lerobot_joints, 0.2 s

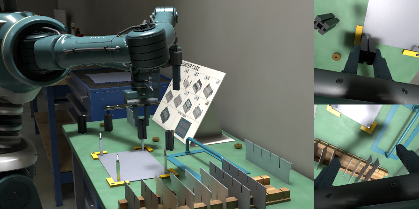R joints 96 60 -83 116 -82 99 -65, 401 -251 273, 1 1 -100, 85 53 1, 110. L joints 76 16 -89 90 -104 87 -25, 443 10 106, 0 0 -100, -99 17 0, 26. Torso joints 484. Base. Camera -230 -1357 529, 46 86 -23, 88 -48 -3
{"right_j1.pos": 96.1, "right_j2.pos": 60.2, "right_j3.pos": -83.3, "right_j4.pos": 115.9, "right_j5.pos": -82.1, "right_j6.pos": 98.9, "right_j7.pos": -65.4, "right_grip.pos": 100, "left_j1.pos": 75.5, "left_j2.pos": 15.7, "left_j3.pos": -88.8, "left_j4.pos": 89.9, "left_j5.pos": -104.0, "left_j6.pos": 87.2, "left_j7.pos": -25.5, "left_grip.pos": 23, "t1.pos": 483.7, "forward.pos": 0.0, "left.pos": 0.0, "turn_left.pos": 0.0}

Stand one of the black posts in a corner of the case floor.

{"right_j1.pos": 96.1, "right_j2.pos": 60.2, "right_j3.pos": -83.3, "right_j4.pos": 116.0, "right_j5.pos": -82.1, "right_j6.pos": 98.9, "right_j7.pos": -65.4, "right_grip.pos": 100, "left_j1.pos": 73.7, "left_j2.pos": 15.4, "left_j3.pos": -90.1, "left_j4.pos": 88.6, "left_j5.pos": -105.7, "left_j6.pos": 85.1, "left_j7.pos": -26.0, "left_grip.pos": 0, "t1.pos": 483.8, "forward.pos": 0.0, "left.pos": 0.1, "turn_left.pos": 0.0}
